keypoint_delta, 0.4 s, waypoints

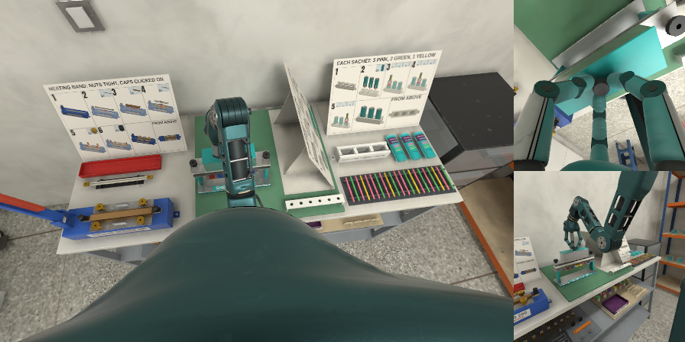R -93 610 401, 1 100 1, 57 0 -82, 20, tips 0 -16 152, 18 10 153, -15 9 152. Base. Head -7 62. Camera 823, 0 88 47, 100 0 0

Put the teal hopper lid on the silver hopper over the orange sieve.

R500500500494500508506500492t500494500i504502500m495503500
